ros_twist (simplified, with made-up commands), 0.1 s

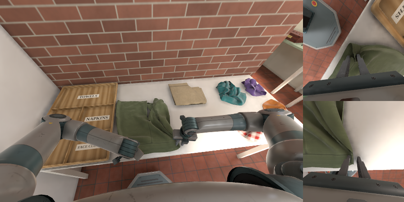R 351 -224 817, 0 0 -100, -18 -98 0, 28. L 349 72 824, 26 0 -97, 72 67 19, 28. Base. Head -7 51. Camera 131 -10 1566, 63 -7 -78, -11 -99 0

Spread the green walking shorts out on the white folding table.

right_twist: {linear: {x: 0.007, y: -0.004, z: 0.125}, angular: {x: 0.00, y: 0.00, z: 0.00}}
right_gripper: {position: 0.032}
left_twist: {linear: {x: 0.008, y: 0.001, z: 0.116}, angular: {x: 0.00, y: 0.00, z: 0.00}}
left_gripper: {position: 0.032}
cmd_vel: {linear: {x: 0.000, y: 0.000}, angular: {z: 0.00}}
head: {pan: 0.00, tilt: 0.00}
